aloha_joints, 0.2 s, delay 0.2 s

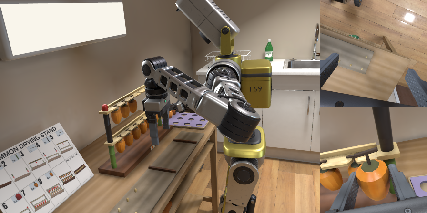R joints 23 82 -75 117 -53 -50 -50, 438 -376 939, 97 -4 -25, -4 -100 0, 48. L joints 106 107 -78 134 -74 113 -151, 220 400 1132, 0 0 -100, 0 100 0, 110. Torso joints 484. Base. Camera -46 1175 1489, 30 -90 -31, -95 -29 -9
[1.854, 1.874, -1.360, 2.336, -1.285, 1.973, -2.629, 1.00, 0.402, 1.427, -1.306, 2.034, -0.924, -0.873, -0.871, 0.44, 0.484, 0.000, 0.000, 0.000]

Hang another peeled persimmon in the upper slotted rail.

[1.853, 1.876, -1.362, 2.337, -1.286, 1.970, -2.631, 1.00, 0.562, 1.224, -1.296, 2.268, -0.546, -1.210, -1.340, 0.42, 0.485, 0.000, 0.000, 0.000]
